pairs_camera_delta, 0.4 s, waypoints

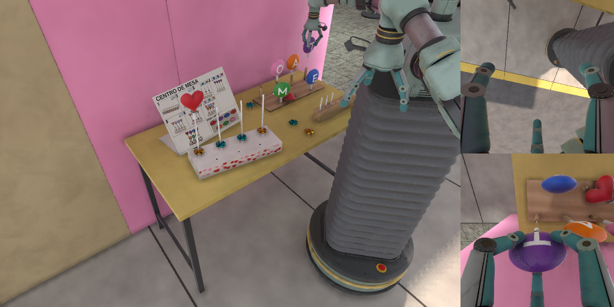R 467 -640 1811, 4 75 66, -100 9 -4, 50, tips 0 -32 147, 29 16 146, -29 17 147. L 373 -152 817, 4 75 66, 20 -66 73, 142, tips 0 82 147, 71 -41 147, -71 -41 147. Base. Camera 988, -4 -75 -66

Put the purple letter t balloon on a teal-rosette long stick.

R: position x=-26 y=-11 z=-78 rotation rx=+0.0 ry=+0.5 rz=+0.7 grip=-15 thumb thumb_x=+0 thumb_y=+3 thumb_z=-1 index index_x=-4 index_y=+0 index_z=-1 middle middle_x=+6 middle_y=-4 middle_z=-1 | L: position x=+0 y=+0 z=+0 rotation rx=+0.1 ry=+0.0 rz=+0.0 | base forward=+0 left=+0 turn_left=+0.0
